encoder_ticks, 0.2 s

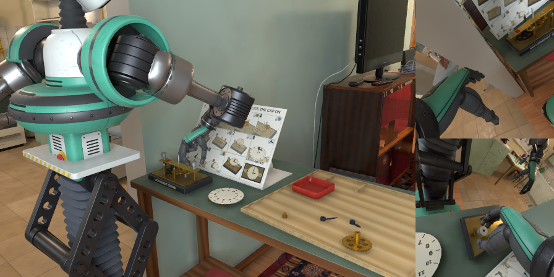R joints 61 17 -79 69 99 -78 -88, 407 22 923, 1 -1 -100, -67 74 -2, 35, tips 14 22 124, 24 72 125, 6 73 125, -10 40 62, -22 39 56. L joints -57 20 37 138 45 -54 -8, 229 381 941, 0 1 -100, -100 0 0, 96, tips 15 12 123, 21 -106 124, 4 -106 125, -13 -107 122, -28 -104 102. Torso joints 397. Base. Camera -470 -890 1390, 69 66 -29, 68 -73 -5
2739,2240,1147,2833,3177,1165,1052,35,14,22,124,24,72,125,6,73,125,-10,40,62,-22,39,56,1403,2278,2466,3623,2564,1439,1957,96,15,12,123,21,-106,124,4,-106,125,-13,-107,122,-28,-104,102,397,0,0,2048

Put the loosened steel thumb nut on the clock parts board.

2690,2354,1164,3007,3083,1356,1379,35,14,22,124,24,72,125,6,72,125,-10,41,63,-22,39,58,1403,2278,2467,3623,2564,1439,1957,96,15,12,123,21,-106,124,4,-106,125,-13,-107,122,-28,-104,102,397,0,0,2048
